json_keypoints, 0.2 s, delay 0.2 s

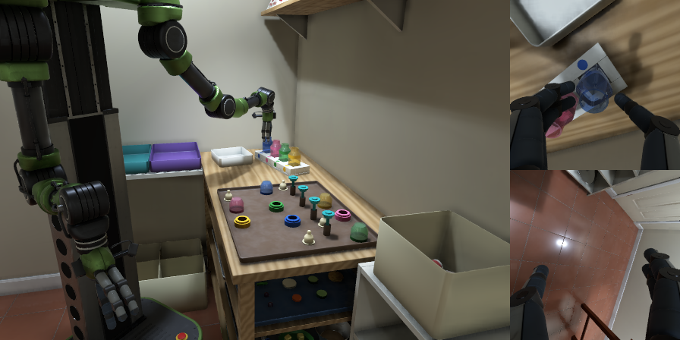R 470 -319 856, 66 -17 -73, 71 -18 68, 126, tips 0 -75 146, 12 74 147, -12 74 147. L 82 913 920, 1 -1 -100, -31 95 -1, 53, tips 0 36 145, 12 -35 147, -12 -34 146. Base. Camera 994 -642 1350, -51 80 -32, 84 54 0
{"right": {"points": [391.5, -298.8, 943.7, 418.5, -306.2, 806.0, 522.3, -332.7, 905.4], "thumb": [0.0, -74.9, 145.6], "index": [11.5, 73.7, 146.7], "middle": [-11.5, 73.7, 146.7]}, "left": {"points": [81.5, 913.9, 1039.5, 70.9, 947.4, 919.1, 93.7, 878.0, 920.0], "thumb": [0.0, 35.6, 145.0], "index": [11.5, -35.0, 146.5], "middle": [-11.5, -34.0, 146.1]}, "base": [0.0, 0.0, 0.000]}

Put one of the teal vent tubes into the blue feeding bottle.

{"right": {"points": [391.6, -298.6, 943.7, 418.6, -306.0, 806.0, 522.4, -332.5, 905.4], "index": [11.5, 73.6, 146.8], "middle": [-11.5, 73.6, 146.8]}, "left": {"points": [91.8, 901.6, 1085.6, 81.2, 935.5, 965.2, 103.7, 865.2, 966.0], "thumb": [0.0, 35.9, 145.9], "index": [11.5, -35.3, 146.5], "middle": [-11.5, -35.1, 147.1]}, "base": [0.0, -0.1, 0.000]}
